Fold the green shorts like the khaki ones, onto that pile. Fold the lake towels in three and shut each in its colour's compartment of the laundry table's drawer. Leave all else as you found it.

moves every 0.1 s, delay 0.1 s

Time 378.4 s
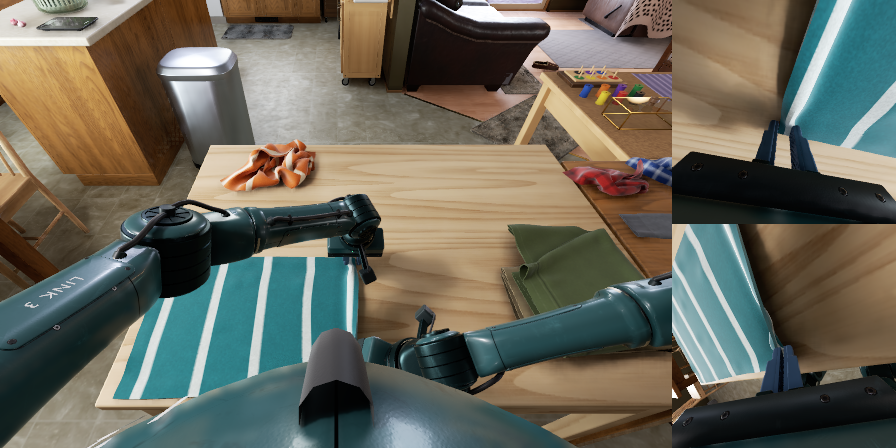C548 R510649298457587522586547481003e602571291 L509655360498597525400499498017e454572305 E500548

L496503500
L496504500500500500494
L496504501
L496504500
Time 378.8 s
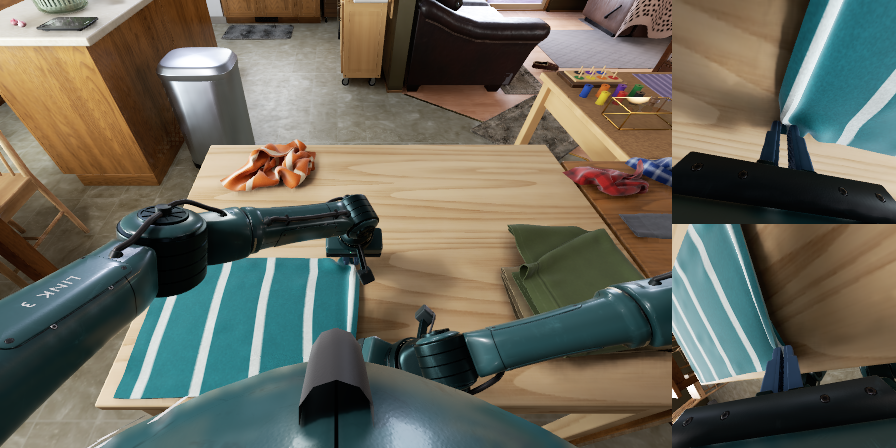C548 R510649298457587522586547481003e602571291 L508654360499597526400499498011e453572305 E500548

L496503500
L496504500500499500495
L497504501
L497503500
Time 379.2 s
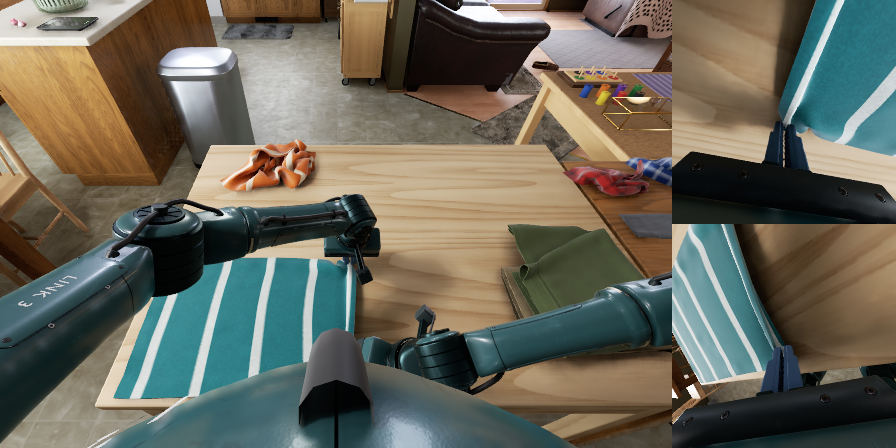C548 R510649298457587522586547481003e602571291 L507654360499597526400500498004e452572305 E500548

hold
L498504500
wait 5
R499497500501499500500 L498497500
R499492501501498499500 L497490501500499500500
